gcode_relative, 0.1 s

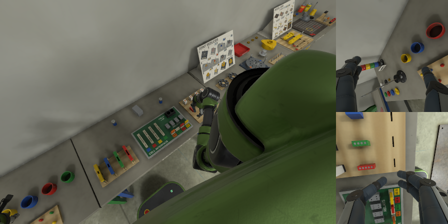R 396 -528 82, -10 0 -100, -99 -2 10, 22, tips 0 -19 145, 12 19 147, -12 20 146. L 473 511 248, 63 47 -62, -50 -37 -78, 126, tips 0 75 145, 12 -74 147, -12 -74 147. Base. Head -37 57. Camera 89 -42 927, 43 -33 -84, -60 -80 0

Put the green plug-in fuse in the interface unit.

T1 G91 G1 X-1.1 Y-22.3 Z-1.5 A0.0 B-0.3 C-0.2 S21.5
T2 G91 G1 X-0.1 Y-0.3 Z0.2
